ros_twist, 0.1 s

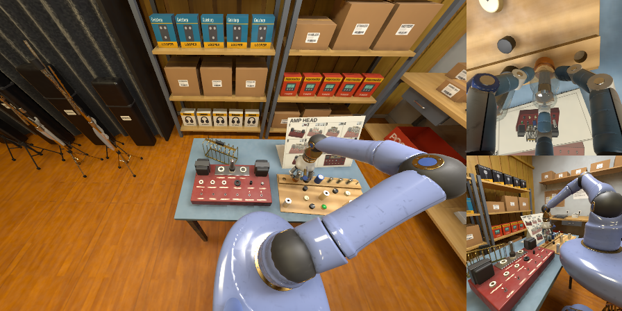R 442 -195 74, 0 0 -100, 76 64 0, 30, tips 0 -23 146, 21 12 146, -19 12 146. Base. Head 0 52. Camera 15 151 792, 61 0 -79, 0 -100 0

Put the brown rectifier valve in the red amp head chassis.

twist: {linear: {x: 0.001, y: 0.010, z: 0.129}, angular: {x: 0.00, y: 0.00, z: 0.00}}
gripper: {position: 0.015}
thumb: {thumb_x: 0.000, thumb_y: 0.000, thumb_z: 0.000}
index: {index_x: 0.000, index_y: 0.000, index_z: 0.000}
middle: {middle_x: 0.000, middle_y: 0.000, middle_z: 0.000}
cmd_vel: {linear: {x: 0.000, y: 0.000}, angular: {z: 0.00}}
head: {pan: 0.00, tilt: 0.00}
